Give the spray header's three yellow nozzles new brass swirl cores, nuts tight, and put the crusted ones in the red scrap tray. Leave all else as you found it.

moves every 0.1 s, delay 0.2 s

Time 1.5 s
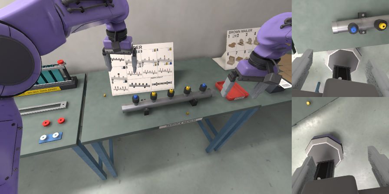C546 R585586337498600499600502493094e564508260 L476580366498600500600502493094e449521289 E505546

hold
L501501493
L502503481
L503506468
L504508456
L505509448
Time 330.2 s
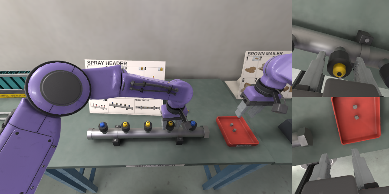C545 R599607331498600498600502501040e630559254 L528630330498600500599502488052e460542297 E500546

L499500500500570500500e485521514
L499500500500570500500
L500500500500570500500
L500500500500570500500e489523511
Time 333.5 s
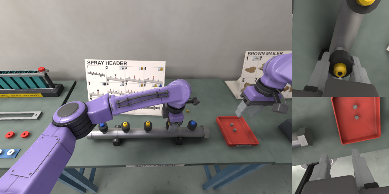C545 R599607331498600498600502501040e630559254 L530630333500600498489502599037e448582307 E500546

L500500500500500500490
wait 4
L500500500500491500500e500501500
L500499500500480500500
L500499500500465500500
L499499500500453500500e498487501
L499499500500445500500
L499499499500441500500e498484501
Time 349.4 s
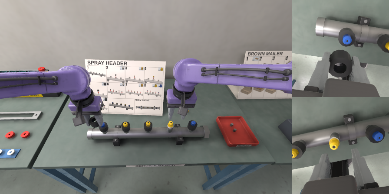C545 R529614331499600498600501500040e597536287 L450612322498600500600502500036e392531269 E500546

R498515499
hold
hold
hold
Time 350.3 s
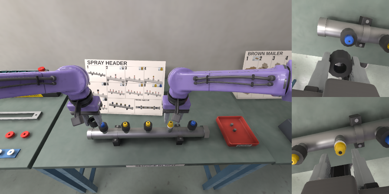C545 R528619331498600498600502501040e595539290 L449612322498600500600502500036e391531269 E500546

R501517501
R501516501
R500511501
hold
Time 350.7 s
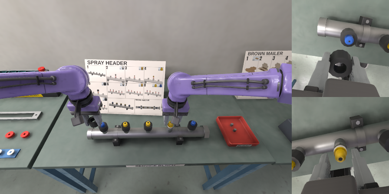C545 R528624332499600498600501501040e595540291 L449612322498600500600502500036e391531269 E500546

hold
hold
hold
R500500500500500500460
hold
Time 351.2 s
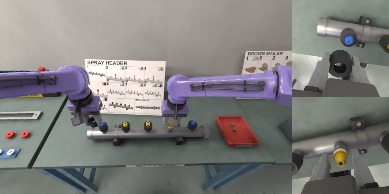C545 R528626332499600498600502501040e594541291 L449612322498600500600502500036e391531269 E500546

hold
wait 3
R501498500
R501496500
R501492500e503500498
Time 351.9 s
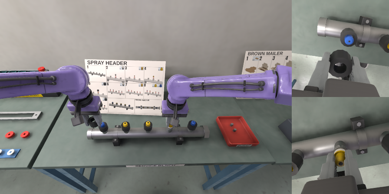C545 R528626332499600498600501501018e594541291 L449612322498600500600502500036e391531269 E500546

R500489500
R500486500
R500483500
R499482499
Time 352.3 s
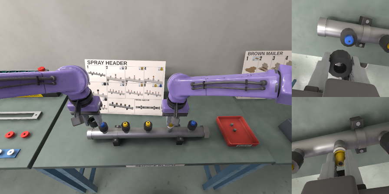C545 R528623332498600498600502501018e595540291 L449612322498600500600502500036e391531269 E500546

R498483498
R495486491
R490489483
R485494474e497492497
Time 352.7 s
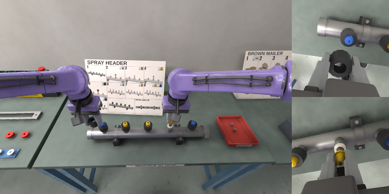C545 R528618331498600498600502500018e595538289 L449611322498600500600502500036e391531269 E500546

R481497468
R478500463
R475502461
R474509460e485492502
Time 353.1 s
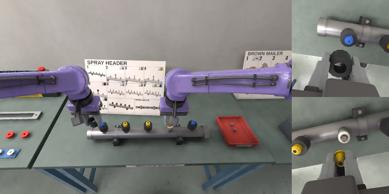C545 R523616324499600498600501500018e593535288 L449612322498600500600502500036e391531269 E500546

R475518462
R481531470
R487541480e484510515
R494548489
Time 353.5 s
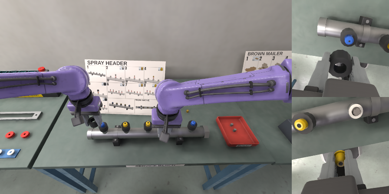C545 R516620312499600498600501500018e588533289 L449612322498600500600502500036e391531269 E500546

R497549495e488520519
R499548498
R500545499
R500541499e489520514
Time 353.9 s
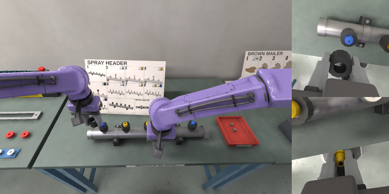C545 R513636308499600498600501500018e583538295 L449612322498600500600502500036e391531269 E500546

R500536500
R500529500
R500523500
R500516500
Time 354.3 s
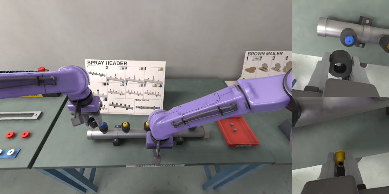C545 R513647308499600498600501501018e580544299 L449612322498600500600502500036e391531269 E500546

R500512499
R500508499
R500506500
R500504500
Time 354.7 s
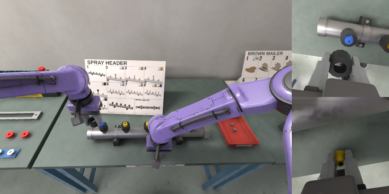C545 R513652308499600498600501500018e578546300 L449611322498600500600502500036e391531269 E500546

Re501504502
hold
hold
hold
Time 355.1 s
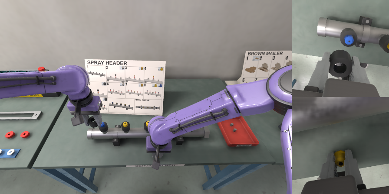C545 R513653308499600498600501501018e578547301 L449612322498600500600502500036e391531269 E500546

hold
R500501500500500500518
hold
R500501500
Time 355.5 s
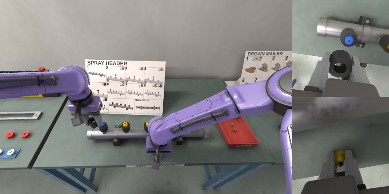C545 R513653308499600498600501501029e578547301 L449612322498600500600502500036e391531269 E500546

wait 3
R500494500
R501487500
R501477500
R500470499e510484490
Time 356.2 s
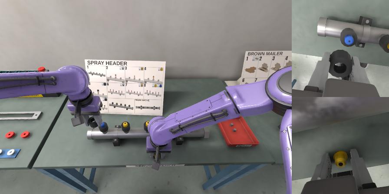C545 R513653308499600498600501501036e579546300 L449612322498600500600502500036e391531269 E500546

R500462499
R501456499
R500450500e514477482
R501447501500500500503
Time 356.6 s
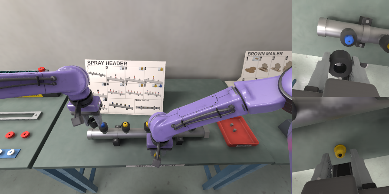C545 R513642308498600498600502501036e582541297 L449612322498600500600502500036e391531269 E500546

R504446506e517482480
R510450515500500500497
R517462528
R523475538e519503493
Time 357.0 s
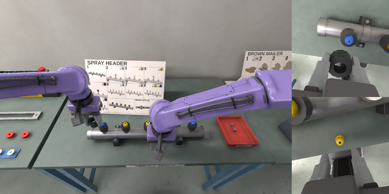C545 R514625310498600499600502500033e587534291 L449612322498600500600502500036e391531269 E500546

R526487544
R527495544
R526500541
R523503535e509513503
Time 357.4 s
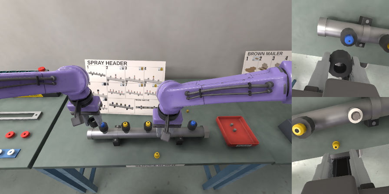C545 R521619322498600498600502501033e593536289 L449612322498600500600502500036e391531269 E500546

R518507526
R512510516
R506509508
hold
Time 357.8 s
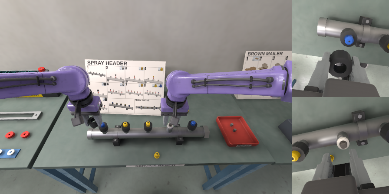C545 R527620331498600498600502501033e595539290 L449612322498600500600502500036e391531269 E500546

hold
hold
R500500500
hold
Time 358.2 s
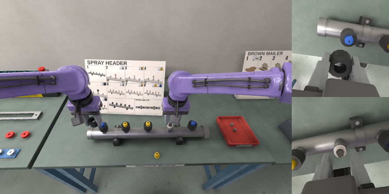C545 R528622332498600499600502501033e595540290 L449612322498600500600502500036e391531269 E500546

hold
R500504500
R500509499
R500513499
R500514499
hold
R500506500
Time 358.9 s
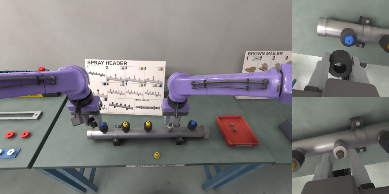C545 R528625332498600498600502500033e595541291 L449612322498600500600502500036e391531269 E500546

hold
hold
hold
R500500500500500500467
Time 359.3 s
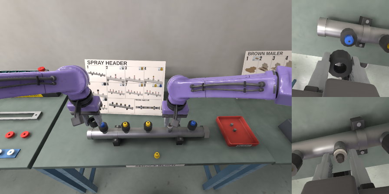C545 R528627332498600499600502500033e594541291 L449612322498600500600502500036e391531269 E500546

hold
hold
hold
hold
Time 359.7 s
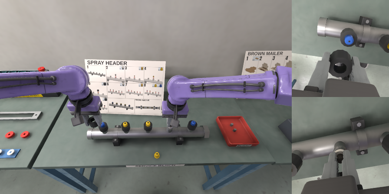C545 R528627332498600499600502500011e594541291 L449612322498600500600502500036e391531269 E500546

hold
R500498499
R500495499
R500492499
R500489500e502498498
R500486500
R500483500
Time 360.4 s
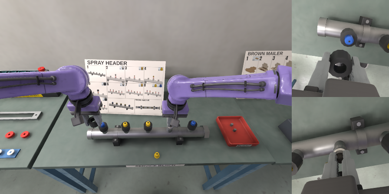C545 R528625332498600499600502500011e595540291 L449612322498600500600502500036e391531269 E500546

R500482500
R500482499
R500486500
hold
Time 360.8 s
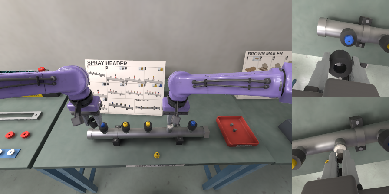C545 R528620332498600499600502500011e595539289 L449612322498600500600502500036e391531269 E500546

hold
R500499500
hold
hold
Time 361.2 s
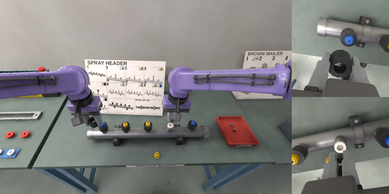C545 R528618332498600499600502500011e595538289 L449612322498600500600502500036e391531269 E500546

R505499499
R511498500
R520496500e516504492
R527495500
R534496500
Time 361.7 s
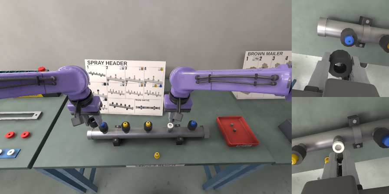C545 R532617332498600499600502500011e597538288 L449612322498600500600502500036e391531269 E500546

R540497499
R546498499e532510478
R550499498
R556499497
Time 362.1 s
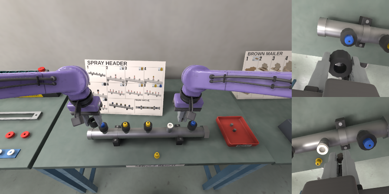C545 R542616332498600499600502501011e606540282 L449612322498600500600502500036e391531269 E500546

R559500497e536518469
R563500497
R565501497
R568501497e531527463
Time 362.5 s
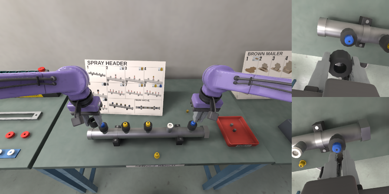C545 R559616331498600499600502501011e617545273 L449612322498600500600502500036e391531269 E500546

R569501497
R569504497
R568509498
R565517498
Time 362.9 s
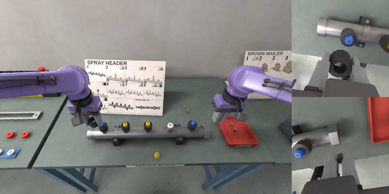C545 R583616330497600499600503501011e627553261 L449611322498600500600502500036e391531269 E500546

R562524499
R558531499
R553535500
R545540500
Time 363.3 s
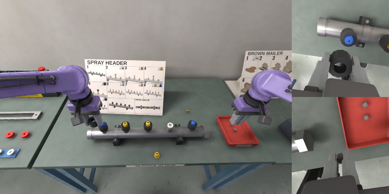C545 R602623330498600499600502501011e632562253 L449611322498600500600502500036e391531269 E500546

R537544500
R527545499
R517545500
R509542500
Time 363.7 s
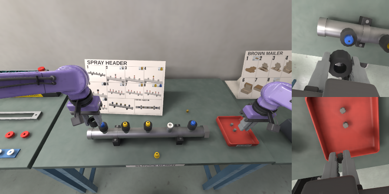C545 R612635330498600498600502501011e633568250 L449611322498600500600502500036e391531269 E500546

R504537500
R502530500
R501523499
R500515500
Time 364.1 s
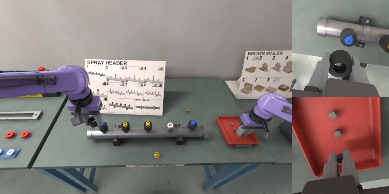C545 R614647330498600498600502501011e632568252 L449611322498600500600502500036e391531269 E500546

hold
R500503500
hold
hold
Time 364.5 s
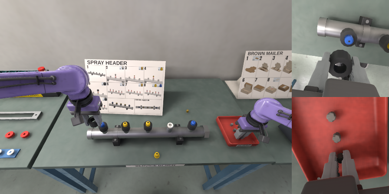C545 R614651330498600499600502501011e632568253 L449611322498600500600502500036e391531269 E500546

R500500500500500500514
R500500500500500500511
hold
hold
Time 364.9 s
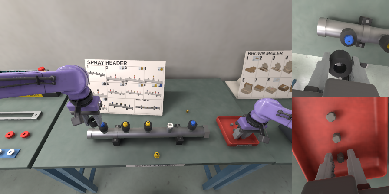C545 R615651330498600499600502501022e632568254 L449611322498600500600502500036e391531269 E500546

R500500499500500500512
hold
hold
hold
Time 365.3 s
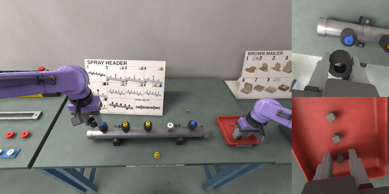C545 R615651330498600499600502501034e632568253 L449611322498600500600502500036e391531269 E500546

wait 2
R500494500
R499487500
R499477501
R499470501
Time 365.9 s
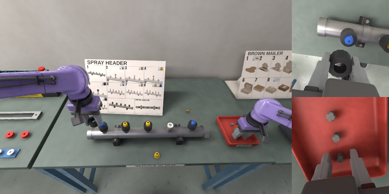C545 R614649330498600499600502500034e632568253 L449611322498600500600502500036e391531269 E500546

R496465506e500497499
R491463513
R484469525
R477477537
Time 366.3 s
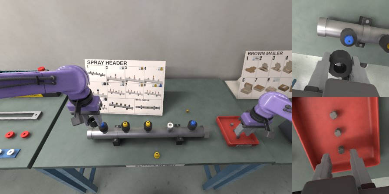C545 R613638332498600499600502500034e632567252 L449611323498600500600502500036e391531269 E500546

R470487546e476471552
R466493552
R463497555
R461498556
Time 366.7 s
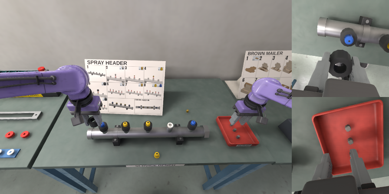C545 R606634344499600498600501500034e626559266 L449612322497600500600503500036e391531269 E500546

R457499554
R452499550e457499550
R446500540
R441500530
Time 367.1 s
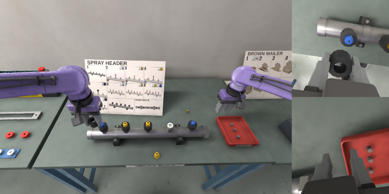C545 R593634360499600498600501500034e613555283 L449612322497600500600503500036e391531269 E500546

R439499520
R440500514e468498523
R445503510
R451510508
